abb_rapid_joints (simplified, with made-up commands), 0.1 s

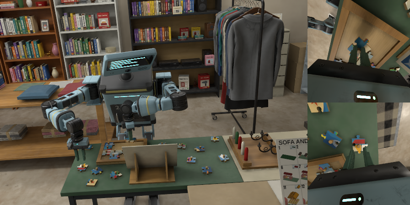R joints 119 44 -89 92 -92 89 -133, 562 -249 71, -1 0 -100, 3 -100 0, 26. L joints 127 18 -96 118 -88 84 25, 376 20 84, -1 0 -100, 97 25 0, 11. Torso joints 328. Base. Camera 1976 233 962, -93 -3 -38, -1 100 -6
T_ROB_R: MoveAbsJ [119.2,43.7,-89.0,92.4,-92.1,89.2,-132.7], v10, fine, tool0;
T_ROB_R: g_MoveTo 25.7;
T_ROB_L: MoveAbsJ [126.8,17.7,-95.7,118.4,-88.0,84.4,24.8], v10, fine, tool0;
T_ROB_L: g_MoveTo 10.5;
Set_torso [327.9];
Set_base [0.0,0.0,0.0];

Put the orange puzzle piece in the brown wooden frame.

T_ROB_R: MoveAbsJ [119.0,43.6,-89.1,92.3,-92.2,88.9,-132.8], v10, fine, tool0;
T_ROB_L: MoveAbsJ [126.2,8.1,-95.2,109.2,-88.2,84.3,36.9], v400, fine, tool0;
T_ROB_L: g_MoveTo 0.0;
Set_torso [329.3];
Set_base [-0.1,0.2,0.0];
